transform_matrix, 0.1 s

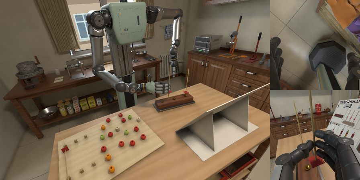R 508 6 1025, 56 83 -1, 83 -56 0, 1, tips 0 -10 145, 23 8 146, 0 8 147, -23 8 147. L 207 441 885, 17 2 -99, 49 -87 7, 126, tips 0 76 145, 23 -74 147, 0 -74 147, -23 -74 147. Base. Camera 1011 -546 1431, -75 44 -50, 55 83 -9
right matrix: 0.006 0.828 0.561 0.508 0.007 -0.561 0.828 0.006 1.000 -0.001 -0.009 1.025; gripper: 0.001; thumb: 0.000 -0.010 0.145; index: 0.023 0.008 0.146; middle: 0.000 0.008 0.147; ring: -0.023 0.008 0.147
left matrix: 0.854 0.494 0.166 0.207 0.498 -0.867 0.017 0.441 0.152 0.069 -0.986 0.885; gripper: 0.126; thumb: 0.000 0.076 0.145; index: 0.023 -0.074 0.147; middle: 0.000 -0.074 0.147; ring: -0.023 -0.074 0.147
base: 0.000 0.000 0.000

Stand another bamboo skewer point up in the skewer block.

right matrix: 0.000 0.828 0.560 0.507 0.002 -0.560 0.828 0.052 1.000 0.001 -0.001 1.026; gripper: 0.000; thumb: 0.000 -0.007 0.144; index: 0.023 0.006 0.146; middle: 0.000 0.005 0.146; ring: -0.023 0.006 0.146
left matrix: 0.854 0.494 0.167 0.207 0.498 -0.867 0.017 0.441 0.153 0.068 -0.986 0.885
